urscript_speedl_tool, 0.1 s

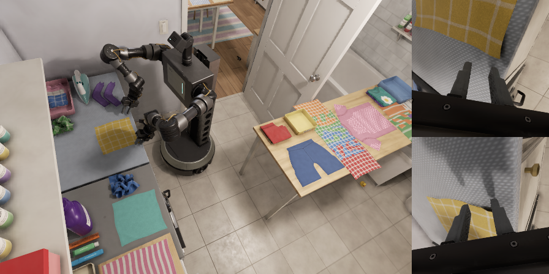R -462 1360 1102, -45 83 -33, 74 55 39, 33. L -326 1360 846, -52 83 -18, 74 55 39, 29. Base. Camera 2238, 8 83 56, 100 -9 0

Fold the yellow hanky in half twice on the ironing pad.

speedl(in_tool([0.010, -0.090, -0.031, -0.56, 0.01, 0.05]), a=5) # right
rq_move(132) # right
speedl(in_tool([-0.013, -0.084, -0.031, -0.56, -0.01, -0.07]), a=5) # left
rq_move(133) # left
set_base([0.000, 0.000, 0.00])
